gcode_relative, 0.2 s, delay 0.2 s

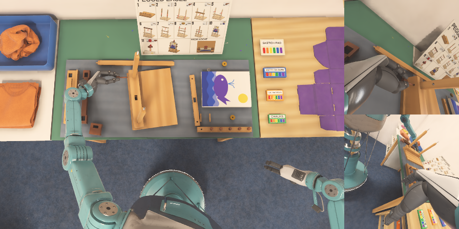R 410 -321 140, 0 0 -100, 16 99 0, 96, tips 15 -12 123, 21 106 124, 4 106 125. L 556 507 76, 46 -85 -25, -70 -53 48, 6, tips 15 -36 124, 24 -55 125, 7 -57 124. Base. Camera 306 129 1154, 16 6 -98, 37 -93 0

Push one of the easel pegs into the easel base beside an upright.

T2 G91 G1 X1.1 Y-2.3 Z-0.6 A0.0 B0.0 C0.0 S0.0
